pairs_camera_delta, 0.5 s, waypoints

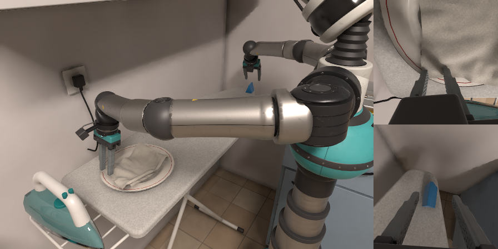R 364 -258 1367, 28 45 85, 90 19 -40, 60. L -262 144 809, -15 90 40, 81 34 -47, 27. Camera 1435, -3 -87 -50

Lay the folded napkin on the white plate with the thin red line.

L: position x=+0 y=+2 z=+1 rotation rx=+0.8 ry=-0.4 rz=+0.7
